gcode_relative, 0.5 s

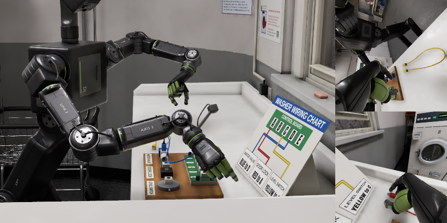R 694 -220 947, 56 32 -77, 50 -87 0, 14, tips 15 27 124, 15 67 126, 6 44 75, -10 40 66, -21 39 59. L 320 372 1023, 40 -41 -82, 72 70 0, 17, tips 15 -24 125, 15 -70 126, 7 -43 74, -10 -40 66, -22 -39 59. Base. Camera 1052 -1691 1478, -35 91 -22, 93 36 0

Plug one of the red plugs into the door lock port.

T1 G91 G1 X-0.1 Y-0.2 Z-49.9
T2 G91 G1 X0.0 Y0.0 Z0.0 A0.0 B0.0 C0.0 S17.2
